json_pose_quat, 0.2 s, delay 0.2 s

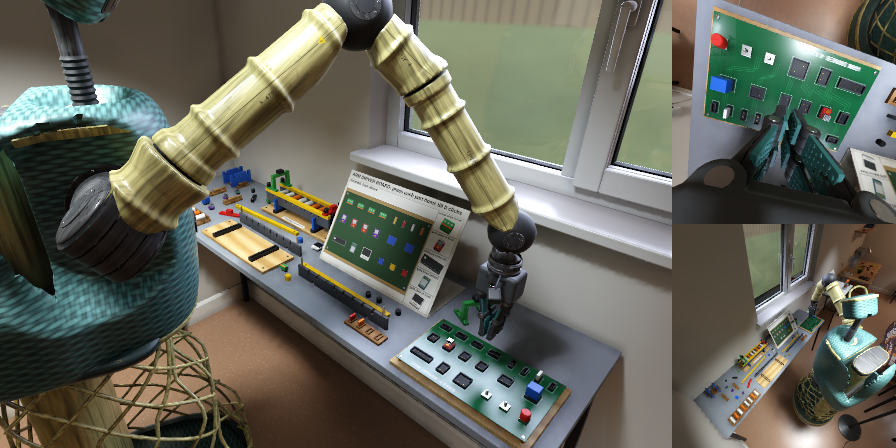R 747 -357 865, -2 0 -100, -39 92 1, 5. Base. Camera 167 -936 1515, 32 82 -47, 93 -37 -1
{"arm": {"position": [0.747, -0.357, 0.865], "rotation": [0.008, 0.197, -0.980, -0.001], "gripper": 0.005}, "base": [0.000, 0.000, 0.000]}

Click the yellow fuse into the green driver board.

{"arm": {"position": [0.786, -0.387, 0.822], "rotation": [0.006, 0.198, -0.980, 0.001], "gripper": 0.000}}
